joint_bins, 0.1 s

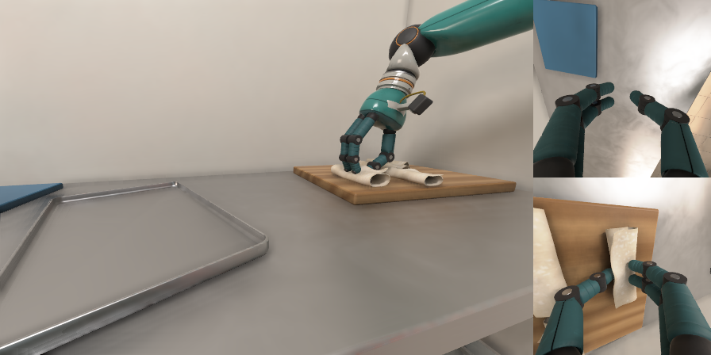R joints 112 94 -89 98 123 -71 -67, 507 -322 893, 1 38 -93, 2 93 38, 18, tips 0 -18 144, 12 17 146, -12 16 146. L joints 121 107 -79 120 104 -88 44, 442 367 982, 17 1 -99, -98 -6 -17, 21, tips 0 20 145, 12 -19 146, -12 -19 146. Torso joints 381. Base. Head -18 12. Camera 184 -29 958, 93 -30 -21, -31 -95 0

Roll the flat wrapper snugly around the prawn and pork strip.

126 129 129 127 131 130 125 30 128 128 128 128 128 128 128 128 128 128 128 128 128 128 128 128 43 128 128 128 128 128 128 128 128 128 128 128 128 128 128 128
